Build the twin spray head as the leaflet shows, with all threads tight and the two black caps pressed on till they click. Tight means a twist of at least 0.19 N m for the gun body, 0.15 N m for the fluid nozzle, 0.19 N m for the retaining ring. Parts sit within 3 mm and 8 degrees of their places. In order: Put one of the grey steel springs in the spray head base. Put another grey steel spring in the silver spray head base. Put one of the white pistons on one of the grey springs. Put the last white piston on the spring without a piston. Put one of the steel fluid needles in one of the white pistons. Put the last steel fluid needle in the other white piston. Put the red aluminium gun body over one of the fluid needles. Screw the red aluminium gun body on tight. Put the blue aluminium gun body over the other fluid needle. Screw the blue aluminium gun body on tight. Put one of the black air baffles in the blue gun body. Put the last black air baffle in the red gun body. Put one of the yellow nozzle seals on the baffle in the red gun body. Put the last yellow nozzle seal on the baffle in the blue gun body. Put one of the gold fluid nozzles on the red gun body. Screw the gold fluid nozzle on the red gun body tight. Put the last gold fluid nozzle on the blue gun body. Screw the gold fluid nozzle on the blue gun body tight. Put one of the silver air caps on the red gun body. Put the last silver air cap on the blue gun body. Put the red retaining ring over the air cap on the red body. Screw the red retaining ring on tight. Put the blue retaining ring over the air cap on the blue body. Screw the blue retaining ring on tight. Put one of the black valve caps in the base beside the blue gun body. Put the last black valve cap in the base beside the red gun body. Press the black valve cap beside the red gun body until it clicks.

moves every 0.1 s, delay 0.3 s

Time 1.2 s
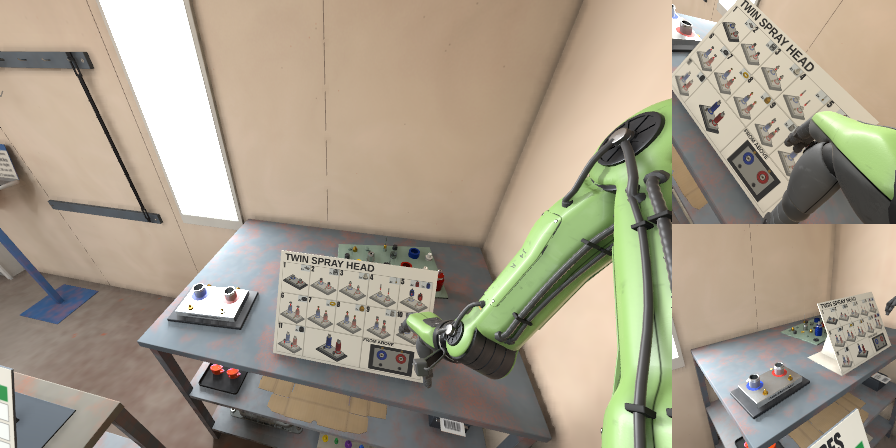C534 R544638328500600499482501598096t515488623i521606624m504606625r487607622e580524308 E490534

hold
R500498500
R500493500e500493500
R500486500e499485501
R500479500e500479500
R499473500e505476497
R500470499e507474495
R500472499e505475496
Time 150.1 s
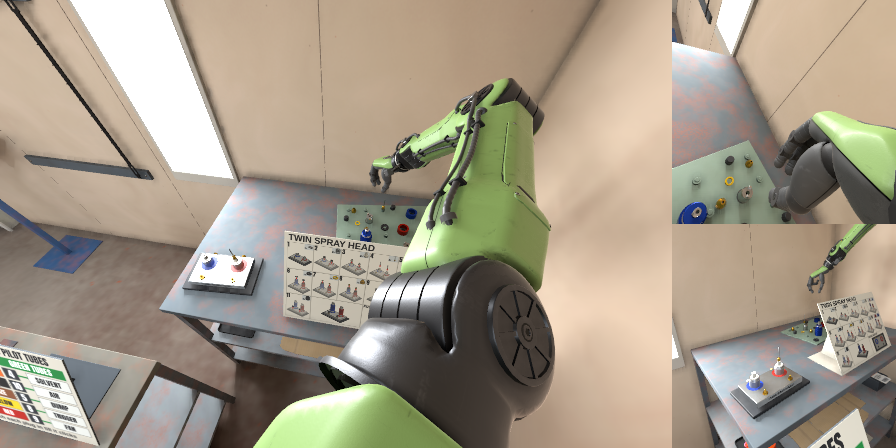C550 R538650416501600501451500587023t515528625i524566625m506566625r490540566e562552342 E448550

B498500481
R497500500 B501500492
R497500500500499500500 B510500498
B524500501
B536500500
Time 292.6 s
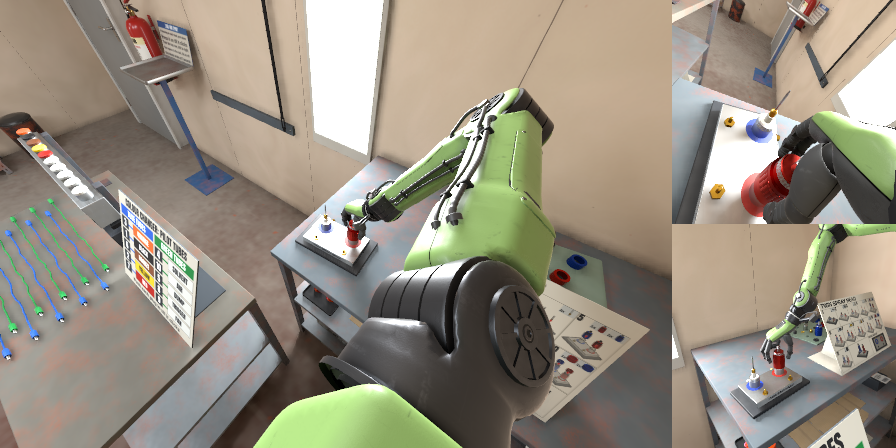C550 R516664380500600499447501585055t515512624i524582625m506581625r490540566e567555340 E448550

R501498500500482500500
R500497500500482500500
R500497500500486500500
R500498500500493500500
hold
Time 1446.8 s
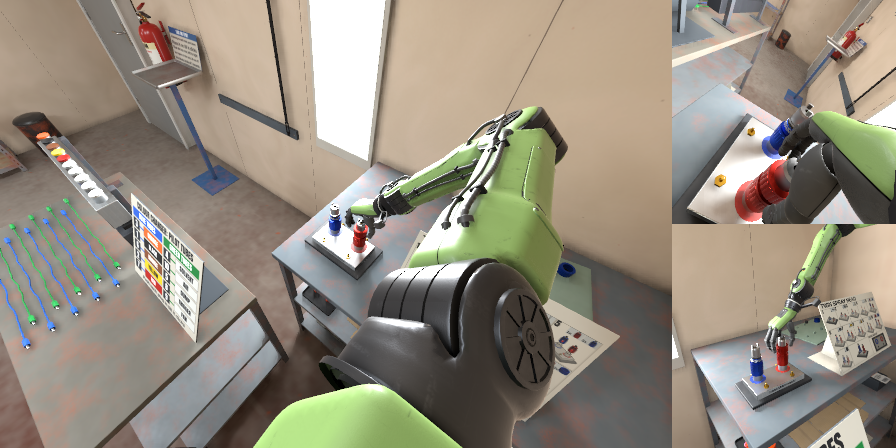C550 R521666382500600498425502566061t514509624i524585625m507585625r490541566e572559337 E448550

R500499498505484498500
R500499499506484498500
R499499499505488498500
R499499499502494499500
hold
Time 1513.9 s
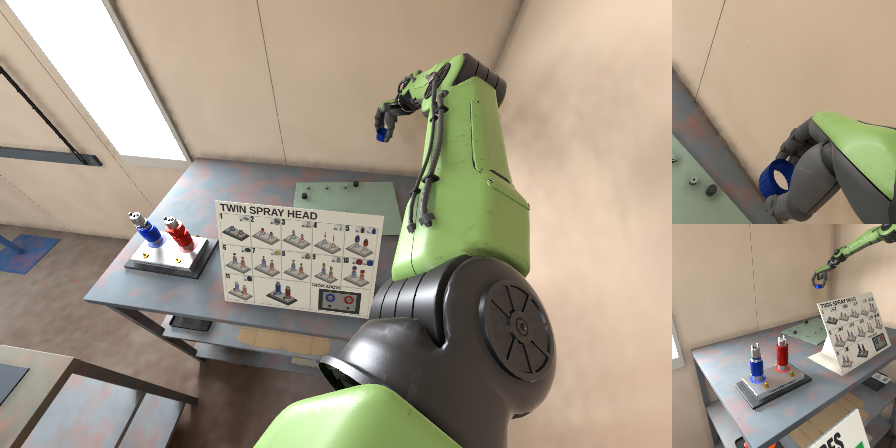C550 R540617443496600509472490595039t515519624i524572626m506573626r490543555e548547348 E448550

R500475498e500477500
R500475498e500477500
R500476499e500477500
R499475499e500477500
R499476499e500477500
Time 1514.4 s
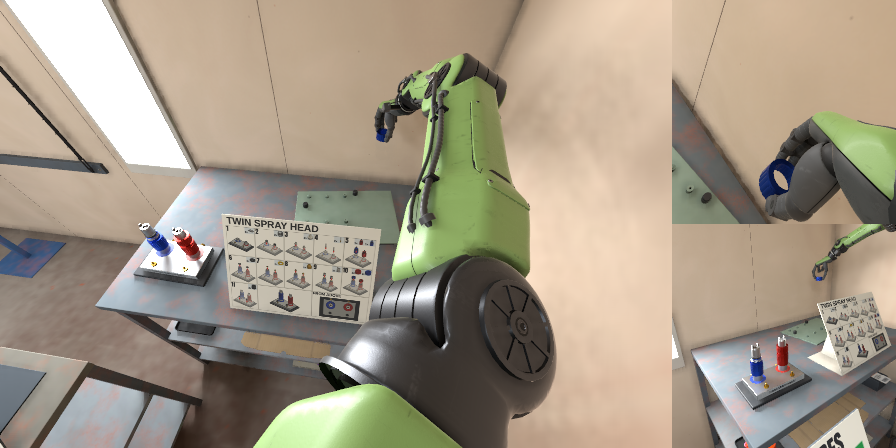C550 R540617443496600509472491595039t515519624i524572626m506573626r490543555e548547348 E448550

R499478499e500477500
R500482499e500478500
R500485499e500483500
R500489499e500489500
R500493500e500494500
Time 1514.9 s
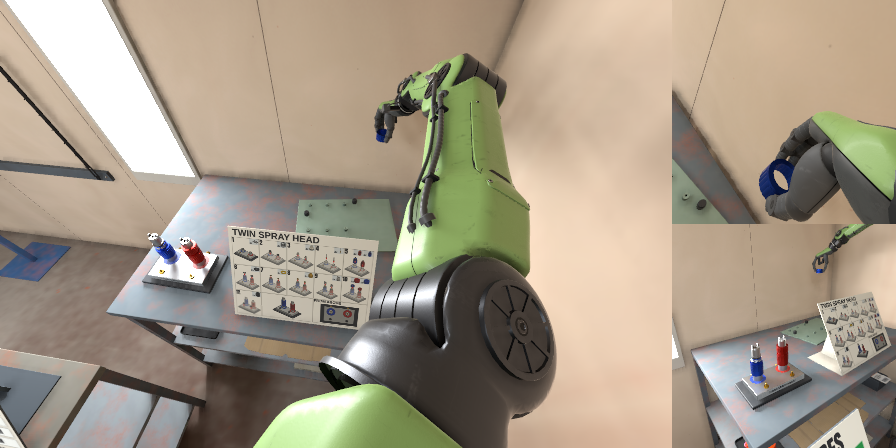C550 R539618443496600509472490595039t515519624i524572626m506573626r490543555e548547348 E448550

hold
hold
hold
B500500504
B500500515
B500500531
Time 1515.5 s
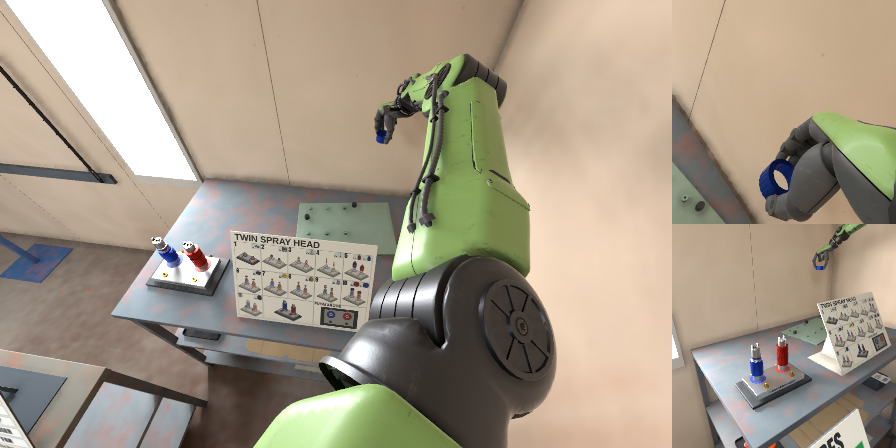C550 R540618443496600509472490596039t515519624i524572626m506573626r490543555e548546348 E448550

R497499500 B500500547
R495500500 B500500559
R495499500 B500500568
B500500574
R499499499 B500500576
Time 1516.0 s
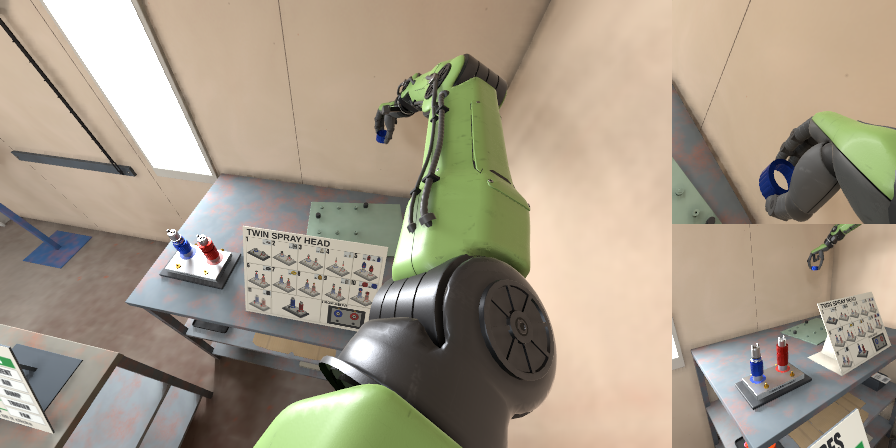C550 R539618443496600509472490595039t515519624i524572626m506573626r490543555e548546348 E448550

B500500574
B500500568
B500500560
R501499500 B500500549
R502499499 B500500535
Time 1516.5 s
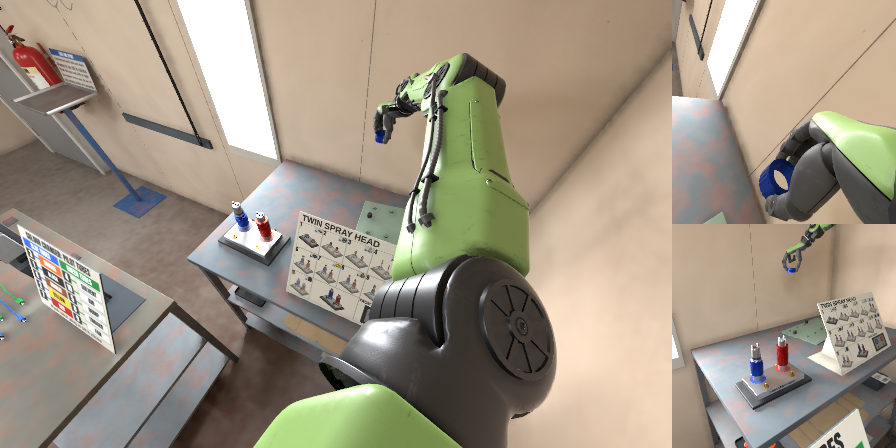C550 R539618443496600509472490595038t515519624i524572626m506573626r490543555e545546349 E448550

R503499499 B500500519
hold
R504499499
hold
hold
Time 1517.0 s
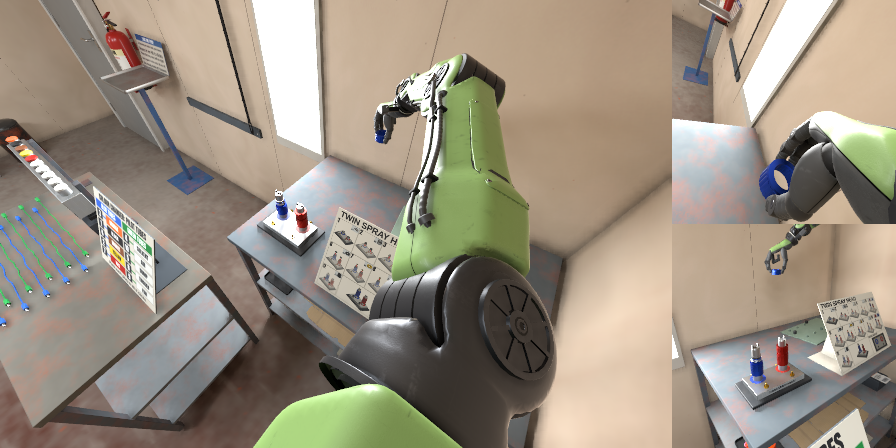C550 R539618443497600509472490596038t515519624i524572626m506573626r490543555e548546348 E448550

hold
hold
B506500501
B516500502
B528500503
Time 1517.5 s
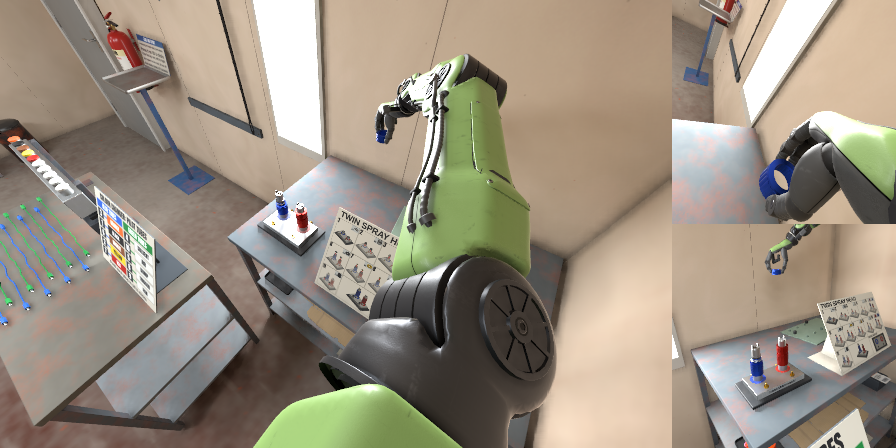C550 R540618443496600509472490596038t515519624i524572626m506573626r490543555e548546348 E448550

B538500504
B548500505
B556500506
B563500506
B567501507
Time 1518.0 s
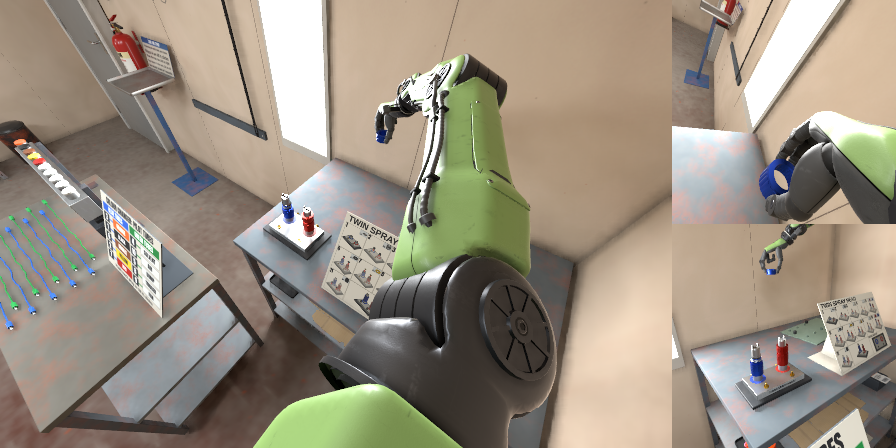C550 R539618443496599509472490595038t515519624i524572626m506573626r490543555e547546348 E448550

B570501507
B570501506
B568500505
B564500506
B558500506
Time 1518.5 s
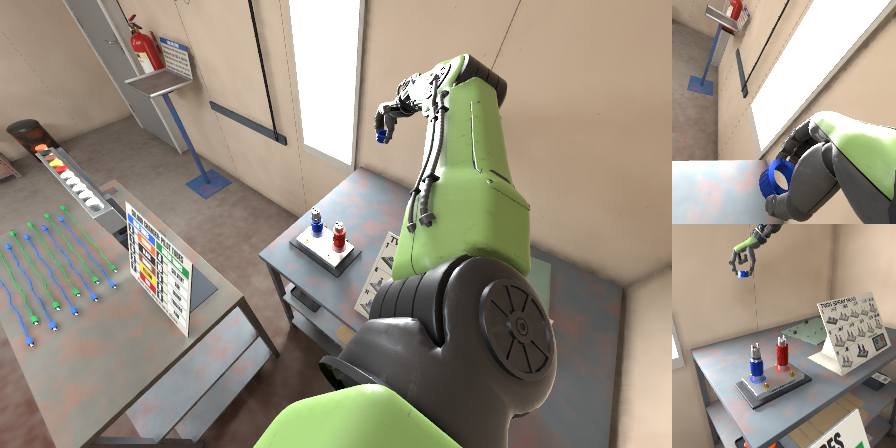C550 R539618443496600509472490595038t515519624i524572626m506573626r490543555e548546348 E448550

B551500506
B541500504
B532500503
B520500502
B509500501
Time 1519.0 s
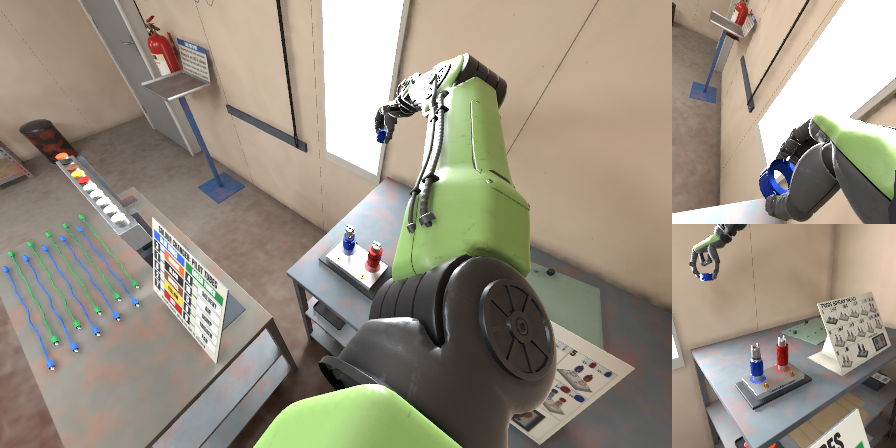C550 R540619443497600509472490596038t515519624i524572626m506573626r490543555e549546347 E448550

hold
hold
hold
hold
hold
